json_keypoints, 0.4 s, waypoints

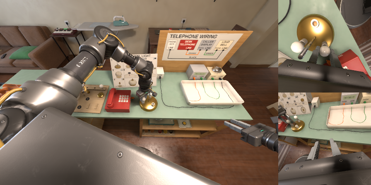R 450 -351 230, 59 50 -64, 64 -77 0, 35. L 509 147 92, 0 1 -100, -86 50 1, 34. Base. Head 22 53. Camera 119 27 708, 56 23 -80, 37 -93 0
{"right": {"points": [379.5, -410.8, 305.9, 432.8, -330.2, 229.6, 467.8, -372.1, 229.4]}, "left": {"points": [509.1, 145.3, 212.0, 485.7, 160.3, 92.2, 531.9, 133.3, 91.8]}, "base": [0.0, 0.0, 0.000], "head": [0.381, 0.921]}

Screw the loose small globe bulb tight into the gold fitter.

{"right": {"points": [379.6, -410.5, 306.1, 433.0, -329.9, 229.8, 467.9, -371.8, 229.6]}, "left": {"points": [508.7, 145.1, 211.7, 494.1, 173.6, 92.1, 522.2, 118.9, 91.4]}}
